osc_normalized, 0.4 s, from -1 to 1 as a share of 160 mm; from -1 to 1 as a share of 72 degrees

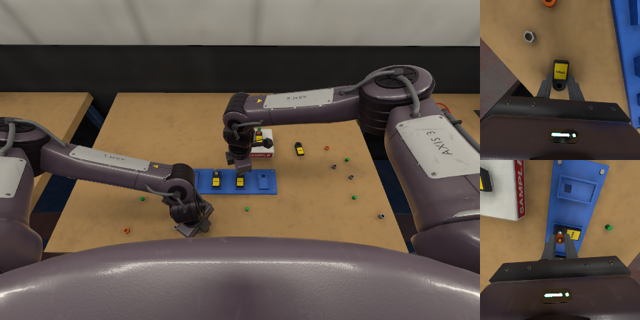R 449 0 75, 0 0 -100, -97 -26 0, 17. L 264 132 19, 0 0 -100, 83 -55 0, 30. Base. Head 0 60. Camera 124 1 702, 50 0 -86, 0 -100 0

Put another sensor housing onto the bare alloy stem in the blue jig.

[-0.001, 0.001, -0.134, 0.000, 0.000, 0.000, 1.00, 0.000, 0.000, -0.006, 0.000, 0.002, 0.000, 1.00, 0.000, 0.000, 0.000, 0.000, 0.000]
